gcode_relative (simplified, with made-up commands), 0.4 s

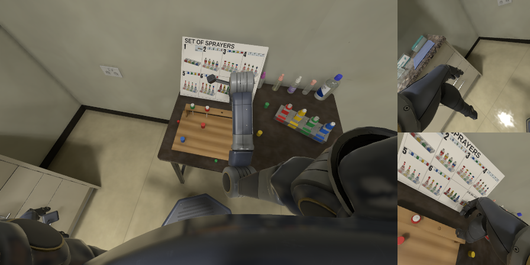R 528 -264 175, 0 0 -100, 86 -51 0, 35, tips 15 22 124, 24 71 125, 6 72 125, -10 40 66, -22 39 59. L 179 431 164, 0 0 -100, -77 -64 0, 96, tips 15 12 123, 21 -106 124, 4 -106 125, -13 -107 122, -28 -104 102. Base. Camera 95 -14 743, 46 -10 -88, -21 -98 0

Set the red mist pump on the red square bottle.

T1 G91 G1 X21.0 Y82.1 Z-6.1 A0.0 B0.0 C15.1 S34.6
T2 G91 G1 X0.1 Y0.3 Z-0.2
